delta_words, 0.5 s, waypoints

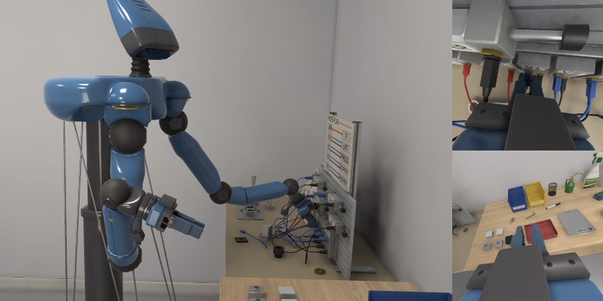R -58 388 1074, 92 37 -7, -7 0 -100, 19. L 421 672 1997, 55 81 22, -1 26 -96, 14. Base. Camera 785, 1 17 99, 100 -3 0

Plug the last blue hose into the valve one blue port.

R right 0 L up 1 tipaway 0 open 15 B500500500
